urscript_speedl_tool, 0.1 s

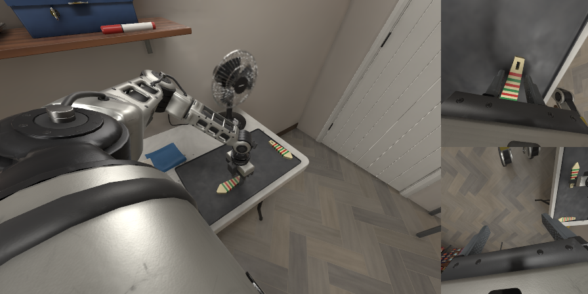R 338 129 57, 0 100 0, -66 0 75, 110. L 71 562 366, 0 100 0, 56 0 -83, 42. Base. Head 49 46. Camera 1331, 0 72 70, 100 0 0

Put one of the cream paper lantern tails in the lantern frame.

speedl(in_tool([0.000, 0.000, 0.000, 0.00, 0.00, 0.00]), a=5) # right
rq_move(0) # right
speedl(in_tool([0.003, -0.004, 0.022, 0.00, 0.00, 0.00]), a=5) # left
rq_move(157) # left
set_base([0.000, 0.000, 0.00])
set_head([0.00, 0.00])
